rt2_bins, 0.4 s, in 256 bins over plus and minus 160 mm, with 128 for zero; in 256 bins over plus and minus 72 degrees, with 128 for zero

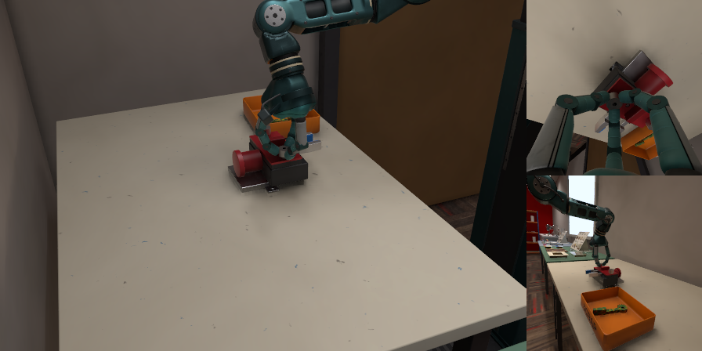R 504 -9 84, 3 -18 -98, 25 -95 18, 17, tips 0 -17 150, 14 8 151, -15 9 151. Base. Camera 782 850 535, -23 -84 -49, -96 28 -3

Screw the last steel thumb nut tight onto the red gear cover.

0 129 127 128 128 128 46 204 128 128 128 127 127 127 129 127 127 128 128 128
